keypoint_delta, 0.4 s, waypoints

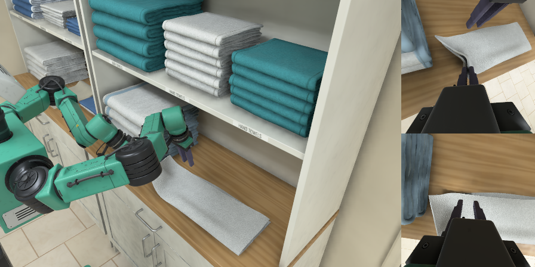R -46 722 918, 17 96 24, 73 4 -68, 26. L -187 721 881, 63 78 2, 43 -33 -84, 4. Camera 810, 0 55 84, 100 0 0

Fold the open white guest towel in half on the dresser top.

R566510434522502481495498502 L500500499502499496498502504
